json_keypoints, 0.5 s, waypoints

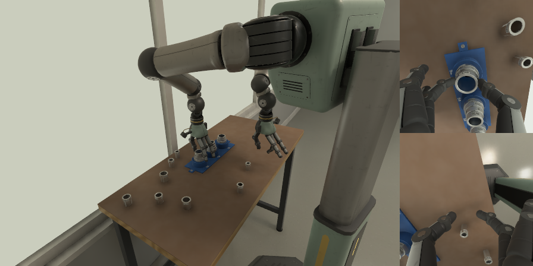R 284 -98 86, -2 0 -100, -100 0 2, 38, tips 0 -29 145, 23 103 129, 0 27 146, -23 103 129. L 485 135 81, -2 1 -100, 100 0 -2, 38, tips 0 29 145, 23 -78 145, 0 -27 147, -23 -78 145. Base. Camera -272 716 645, 71 -55 -44, -63 -77 -5
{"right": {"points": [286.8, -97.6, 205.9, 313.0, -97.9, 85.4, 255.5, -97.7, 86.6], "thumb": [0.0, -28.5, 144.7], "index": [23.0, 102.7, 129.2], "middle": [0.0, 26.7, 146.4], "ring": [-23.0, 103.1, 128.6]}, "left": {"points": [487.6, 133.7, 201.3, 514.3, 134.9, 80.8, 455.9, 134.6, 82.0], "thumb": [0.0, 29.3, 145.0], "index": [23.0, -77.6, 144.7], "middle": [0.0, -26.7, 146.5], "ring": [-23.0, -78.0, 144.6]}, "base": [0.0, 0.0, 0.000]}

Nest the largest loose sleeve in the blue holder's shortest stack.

{"right": {"points": [286.8, -97.6, 205.9, 313.0, -98.0, 85.4, 255.5, -97.7, 86.6], "thumb": [0.0, -28.9, 144.7], "index": [23.0, 102.6, 129.3], "middle": [0.0, 26.8, 146.8], "ring": [-23.0, 103.9, 128.8]}, "left": {"points": [487.3, 134.1, 193.5, 507.0, 135.1, 73.1, 463.2, 134.9, 73.9], "thumb": [0.0, 21.7, 143.4], "index": [23.0, -77.7, 144.6], "middle": [0.0, -15.1, 143.5], "ring": [-23.0, -78.1, 144.5]}, "base": [-0.1, 0.1, 0.000]}
